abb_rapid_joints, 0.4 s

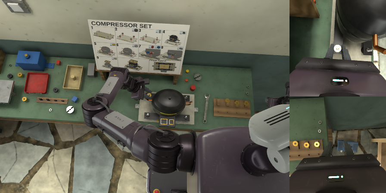R joints 77 73 -128 108 -19 -29 -72, 418 -355 100, 41 -4 -91, 1 -100 5, 38. L joints 46 54 -84 68 -48 24 -173, 433 276 50, -2 -58 -82, -100 4 -1, 24. Torso joints 941. Base. Camera -15 275 1339, 32 2 -95, 5 -100 0
T_ROB_R: MoveAbsJ [76.7,73.1,-127.6,107.7,-18.7,-29.5,-72.1], vmax, fine, tool0;
T_ROB_R: g_MoveTo 38.3;
T_ROB_L: MoveAbsJ [45.9,54.5,-83.6,68.1,-48.0,23.7,-173.5], vmax, fine, tool0;
T_ROB_L: g_MoveTo 24.2;
Set_torso [940.6];
Set_base [0.0,0.0,0.0];

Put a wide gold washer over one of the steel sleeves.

T_ROB_R: MoveAbsJ [76.7,73.0,-127.5,107.7,-18.8,-29.4,-72.0], vmax, fine, tool0;
T_ROB_L: MoveAbsJ [46.1,53.9,-84.3,67.2,-47.6,24.1,-173.5], vmax, fine, tool0;
T_ROB_L: g_MoveTo 39.4;
Set_base [-0.1,0.1,0.0];
